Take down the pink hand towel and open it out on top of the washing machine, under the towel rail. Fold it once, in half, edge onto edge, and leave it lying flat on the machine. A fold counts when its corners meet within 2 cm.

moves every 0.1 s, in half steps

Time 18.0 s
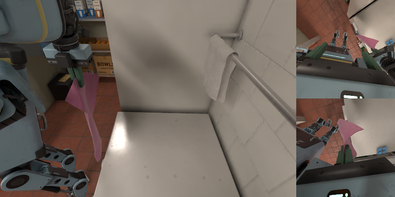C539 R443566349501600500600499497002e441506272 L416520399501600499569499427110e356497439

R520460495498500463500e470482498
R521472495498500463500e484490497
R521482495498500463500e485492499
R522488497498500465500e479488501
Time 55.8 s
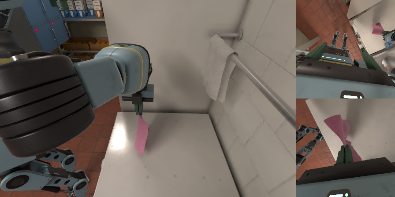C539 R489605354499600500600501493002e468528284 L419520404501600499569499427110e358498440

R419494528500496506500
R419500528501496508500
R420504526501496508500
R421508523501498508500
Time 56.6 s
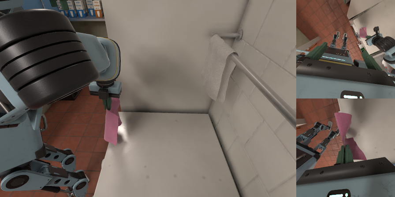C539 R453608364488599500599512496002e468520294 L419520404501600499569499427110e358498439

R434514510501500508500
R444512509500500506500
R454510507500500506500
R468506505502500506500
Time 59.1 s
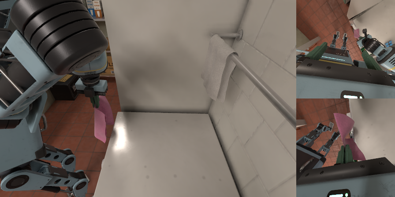C539 R440610371494600500600506497002e468515309 L419520404501600499569499427110e358498439

R502498537499500473500e492484568
R503500533499500473500e492488564
R503500527500500475500e496496554
R501500516500500483500e504508535
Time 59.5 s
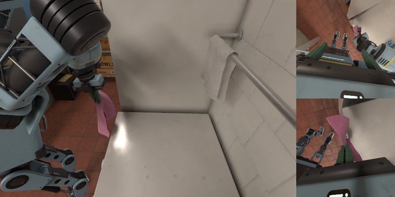C539 R441610378513599500599487496002e467513322 L419520404501600499569499427110e358499440

R501498510501500489500e508512518
R502500506e506510511
Re503504503
hold
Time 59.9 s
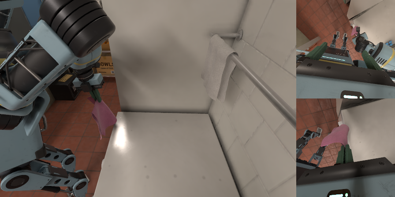C539 R441610379517599500599483496002e468515325 L419520404501600499569499427110e358498440

hold
hold
R500500500499500498500
hold
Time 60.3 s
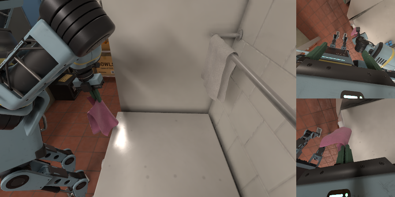C539 R441610379517599500598483496002e468515325 L419520404501600499569499427110e358498440

hold
hold
hold
hold
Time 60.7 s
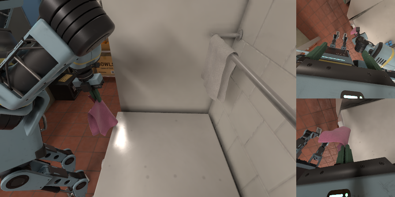C539 R441610379517599500598483496002e468515325 L419520404501600499569499427110e358498440

hold
hold
hold
hold
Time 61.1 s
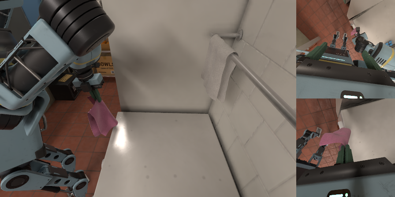C539 R441610379517599500598483496002e468515325 L419520404501600499569499427110e358498440

hold
hold
hold
hold
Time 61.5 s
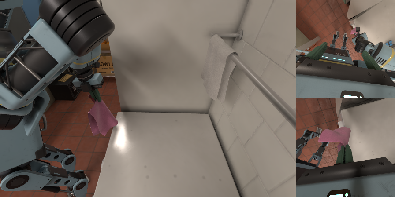C539 R441610379517599500598483496002e468515325 L419520404501600499569499427110e358498440

hold
hold
hold
hold
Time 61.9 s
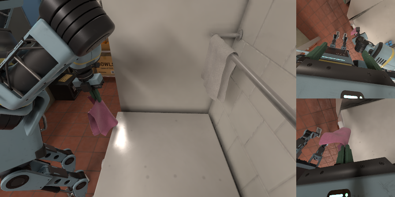C539 R441610379517599500598483496002e468515325 L419520404501600499569499427110e358498440

hold
hold
hold
hold
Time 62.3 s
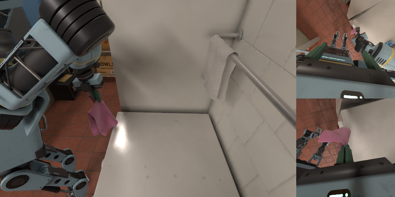C539 R441610379517599500598483496002e468515325 L419520404501600499569499427110e358498440

hold
hold
hold
hold
hold
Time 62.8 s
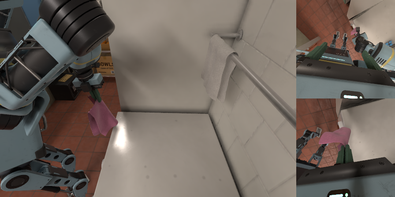C539 R441610379517599500598483496002e468515325 L419520404501600499569499427110e358498440

hold
hold
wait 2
R499500496499500504500e511512488
R497500492501500508500e519526476
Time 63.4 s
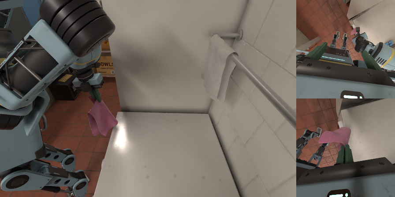C539 R441610378516599500599484497002e469516324 L419520404501600499569499427110e358498440

R497502486500500513500e529540462
R495504480500500517500e532550453
R492504477501500521500e531554443
R493504479501500521500e520544449
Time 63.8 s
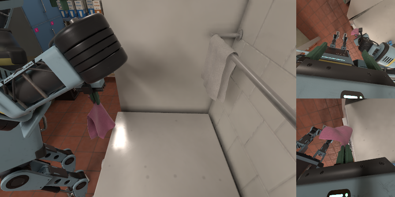C539 R440611375504600500600496496002e475526314 L419520404501600499569499427110e358498440

R495502485501500515500
R497502491499500509500
R499498496499500504500
hold
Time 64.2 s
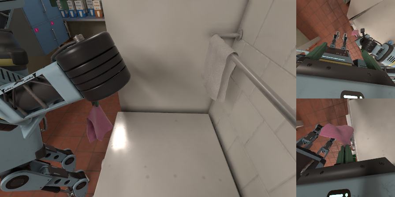C539 R439611372496600500600504496002e476530309 L419520404501600499569499427110e358499439

hold
hold
hold
hold
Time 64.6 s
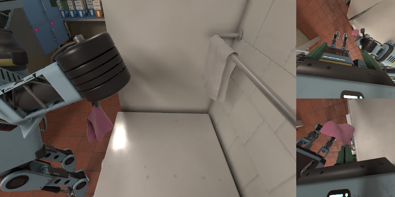C539 R439611372495600500600505496002e477530309 L419520404501600499569499427110e358499439

hold
hold
hold
hold
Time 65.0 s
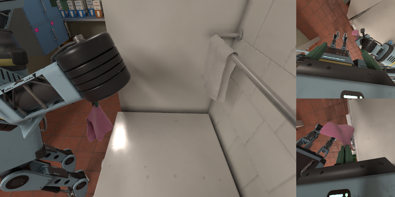C539 R439611372496600500600504496002e477530309 L419520404501600499569499427110e358499439

hold
hold
hold
hold
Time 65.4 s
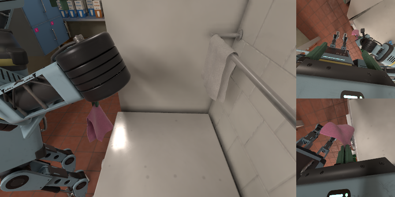C539 R439611372496600500600504496002e477530309 L419520404501600499569499427110e358499439

hold
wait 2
R496502499501500504500
R491506499502500506500
R487512498501500508500
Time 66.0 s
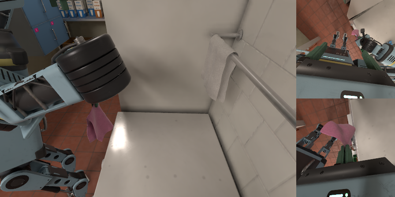C539 R438612372493600501600507496002e477530309 L419520404501600499569499427110e358499439

R483518500500500513500
R485526499501500515500
R489532498500500513500
R494534496501500508500
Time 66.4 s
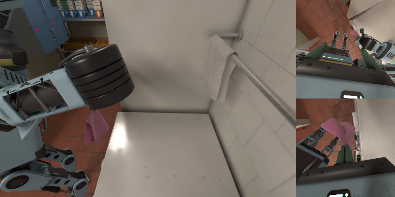C539 R435617372484599501599516497002e479534309 L419520404501600499569499427110e358499440

R499536496500500506500
R503534497
R505530496501500502500
R504520499501500502500
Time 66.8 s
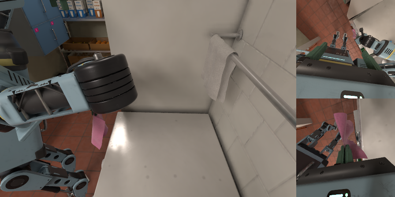C539 R435624371481598501598519497002e480539309 L419520404501600499569499427110e358499439

R502512499e504514499
R500506500
hold
hold
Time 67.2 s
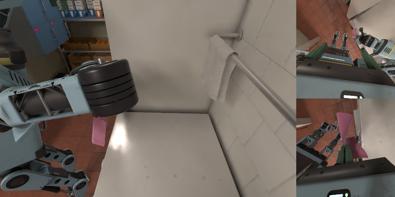C539 R435626371481598501598519496002e481540310 L419520404501600499569499427110e358498440

hold
hold
hold
hold
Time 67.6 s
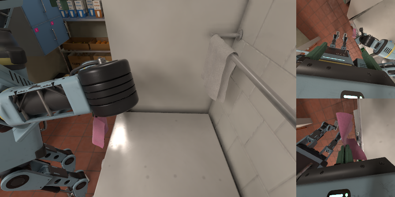C539 R435626371481598501598519497002e481540310 L419520404501600499569499427110e358498440

hold
hold
hold
hold
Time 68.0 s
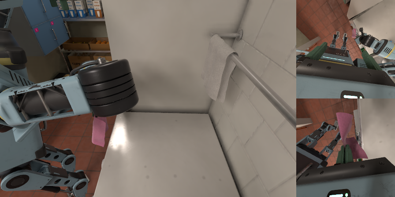C539 R435626371481598501598519497002e481540310 L419520404501600499569499427110e358498440

hold
hold
hold
hold
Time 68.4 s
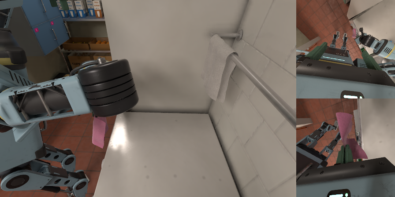C539 R435626371481598501598519497002e481540310 L419520404501600499569499427110e358498440

hold
hold
hold
hold
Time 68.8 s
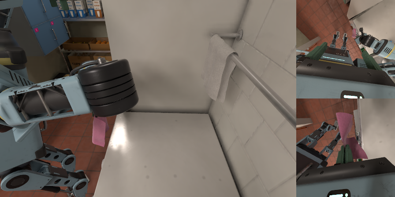C539 R435626371481598501598519497002e481540310 L419520404501600499569499427110e358498440

hold
hold
hold
hold
